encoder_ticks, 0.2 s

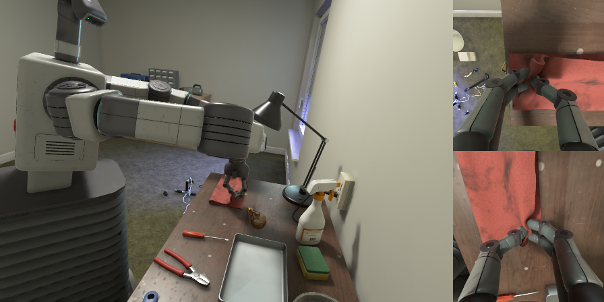R joints 106 52 -113 96 -92 63 -90, 571 -235 814, 14 6 -99, 69 -72 5, 0, tips 0 -9 145, 12 6 147, -12 6 147. L joints 97 -6 -114 31 -69 65 -103, 711 -75 812, 12 -12 -99, -74 -67 -1, 0, tips 0 9 145, 12 -5 147, -12 -6 147. Torso joints 204. Camera 49 -885 1297, 54 77 -35, 83 -54 9
3249,2645,763,3142,1000,2766,1025,0,0,-9,145,12,6,147,-12,6,147,3151,1978,747,2400,1262,2792,876,0,0,9,145,12,-5,147,-12,-6,147,204

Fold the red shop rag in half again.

3238,2627,762,3110,1018,2782,1006,0,0,19,127,12,-18,133,-12,-18,133,3135,1962,746,2370,1262,2788,864,0,0,-21,127,12,21,133,-12,18,134,204
